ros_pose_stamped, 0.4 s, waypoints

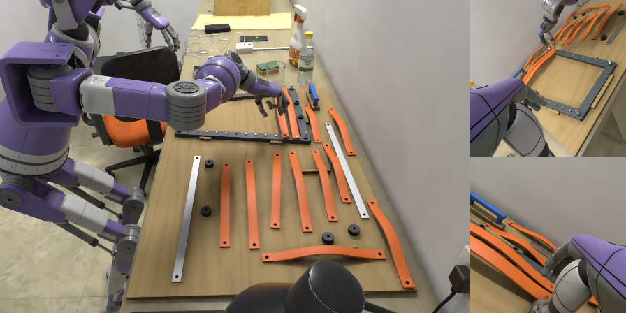R 653 -21 875, 18 -1 -98, 97 -13 18, 35, tips 15 22 124, 24 72 125, 6 72 125, -10 40 66. L 303 357 986, 1 0 -100, -82 57 -1, 96, tips 15 12 123, 21 -106 124, 4 -106 125, -13 -107 122. Base. Camera 390 -1019 1479, 10 79 -61, 99 -15 -3
right_pose: {position: {x: 0.6532, y: -0.0214, z: 0.8751}, orientation: {x: 0.748, y: 0.657, z: 0.067, w: 0.064}}
right_gripper: {position: 0.0346}
right_thumb: {thumb_x: 0.0150, thumb_y: 0.0220, thumb_z: 0.1244}
right_index: {index_x: 0.0239, index_y: 0.0717, index_z: 0.1252}
right_middle: {middle_x: 0.0060, middle_y: 0.0715, middle_z: 0.1250}
right_ring: {ring_x: -0.0099, ring_y: 0.0399, ring_z: 0.0658}
left_pose: {position: {x: 0.3035, y: 0.3566, z: 0.9855}, orientation: {x: -0.465, y: 0.885, z: -0.002, w: 0.002}}
left_gripper: {position: 0.0960}
left_thumb: {thumb_x: 0.0151, thumb_y: 0.0120, thumb_z: 0.1231}
left_index: {index_x: 0.0211, index_y: -0.1057, index_z: 0.1242}
left_middle: {middle_x: 0.0040, middle_y: -0.1062, middle_z: 0.1253}
left_ring: {ring_x: -0.0125, ring_y: -0.1069, ring_z: 0.1215}
base: {forward: 0.0000, left: 0.0000, turn_left: 0.000}

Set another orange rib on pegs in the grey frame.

right_pose: {position: {x: 0.5911, y: -0.1668, z: 0.8741}, orientation: {x: 0.753, y: 0.657, z: 0.032, w: 0.031}}
right_gripper: {position: 0.0348}
right_thumb: {thumb_x: 0.0151, thumb_y: 0.0219, thumb_z: 0.1245}
right_index: {index_x: 0.0238, index_y: 0.0712, index_z: 0.1251}
right_ring: {ring_x: -0.0099, ring_y: 0.0393, ring_z: 0.0652}
left_pose: {position: {x: 0.3035, y: 0.3566, z: 0.9856}, orientation: {x: -0.465, y: 0.885, z: -0.001, w: 0.002}}
